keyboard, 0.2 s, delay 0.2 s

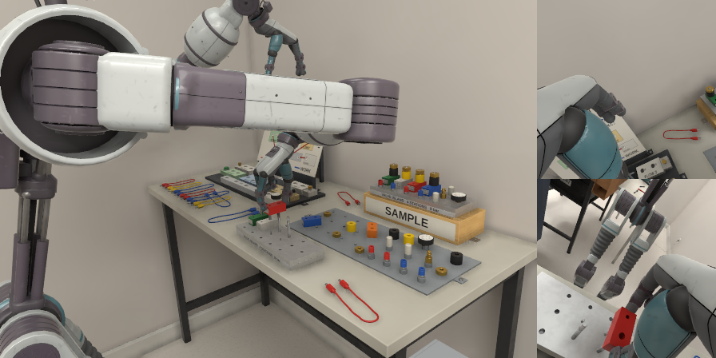R -10 397 1092, 0 100 0, -85 0 -52, 33, tips 21 21 153, 21 94 154, 8 56 79. L 51 46 1351, 0 100 0, -79 0 -62, 119, tips 22 14 152, 30 -130 154, 6 -130 154. Camera 1372, -2 29 96, 100 7 0

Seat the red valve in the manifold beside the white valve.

R> a1 f4 x15
